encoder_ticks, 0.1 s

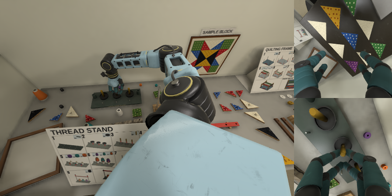R joints 53 68 -66 85 77 -78 105, 473 -425 69, 0 0 -100, 2 -100 0, 6, tips 18 -11 129, 19 12 130, -19 5 131, -19 -4 131. L joints 121 69 -106 108 -76 98 121, 433 316 313, 0 0 -100, 13 99 0, 80, tips 18 48 131, 19 -48 131, -19 -49 131, -19 48 131. Torso joints 739. Base. Head -64 52. Camera 84 -67 632, 27 -55 -79, -90 -44 0
2651,2818,1292,3018,2927,1164,3244,6,18,-11,129,19,12,130,-19,5,131,-19,-4,131,3421,2833,836,3279,1184,3164,3429,80,18,48,131,19,-48,131,-19,-49,131,-19,48,131,739,0,0,2048,1324,2641

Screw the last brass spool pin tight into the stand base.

2647,2806,1301,3014,2920,1157,3402,0,18,12,116,19,-24,105,-19,-32,102,-19,33,101,3420,2831,836,3277,1184,3164,3429,81,18,48,131,19,-48,131,-19,-48,131,-19,48,131,739,0,0,2048,1324,2641
